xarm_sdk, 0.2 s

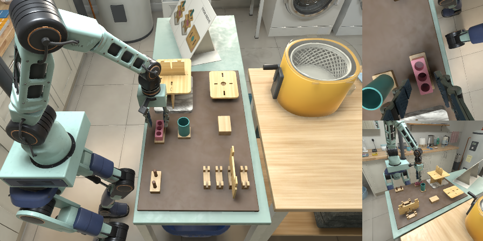R 362 171 99, 0 0 -100, -100 0 0, 50. Base. Camera 515 -478 953, -6 61 -79, 100 3 -5
arm.set_servo_cartesian([362.4, 171.3, 98.9, -180.0, 0.2, -89.9])
arm.set_gripper_position(305)
base.move(0.0, 0.0, 0.0)

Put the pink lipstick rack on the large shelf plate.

arm.set_servo_cartesian([363.4, 171.1, 96.9, -180.0, 0.1, -90.1])
arm.set_gripper_position(281)
base.move(0.0, 0.1, 0.0)
